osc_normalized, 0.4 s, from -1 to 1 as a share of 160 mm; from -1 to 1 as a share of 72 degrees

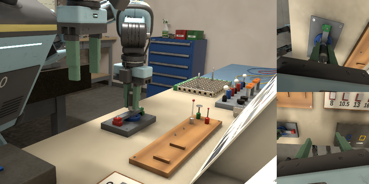R 440 -131 212, 0 0 -100, 0 -100 0, 70. L 454 124 66, 0 0 -100, 96 -29 0, 19. Camera 696 -588 310, -29 92 -26, 95 31 4

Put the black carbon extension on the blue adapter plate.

[0.000, 0.000, 0.000, 0.000, 0.000, 0.000, -0.27, 0.000, 0.000, -0.012, 0.000, 0.000, 0.000, 1.00]
